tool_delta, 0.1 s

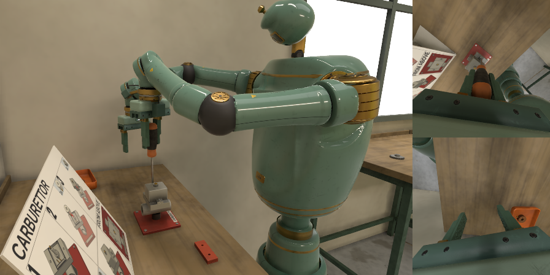R -256 287 1008, 0 100 0, -70 0 -71, 70. L -155 207 799, 0 100 0, 63 0 78, 29. Base. Camera 444, 1 23 97, 100 -3 0

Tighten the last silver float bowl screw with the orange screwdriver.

R501499499 L500500496500500466471
